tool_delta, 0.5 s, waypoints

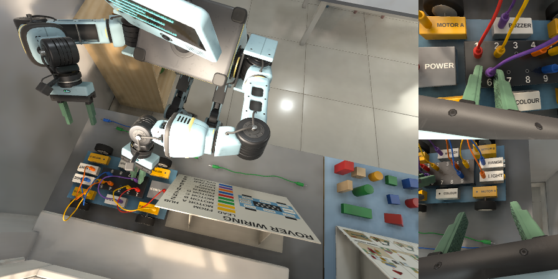R -381 641 331, -1 82 -57, -100 1 3, 65. L -214 760 173, -25 83 -49, -89 0 45, 19. Base. Camera 1565, 4 92 39, 100 -5 0

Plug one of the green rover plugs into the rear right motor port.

R499482504500499501500 L510501429500500500500 B500500500
